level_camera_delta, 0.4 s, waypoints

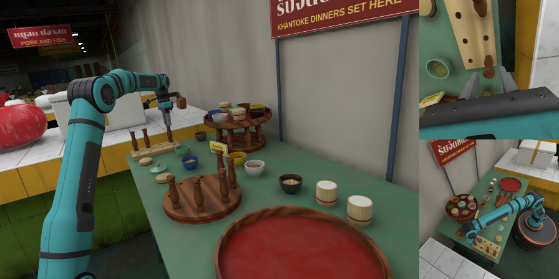R -281 322 1362, -1 100 0, -49 0 87, 46. Base. Camera 465, -4 31 95, 99 13 0

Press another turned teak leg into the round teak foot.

R500512500501500499460 B500500500
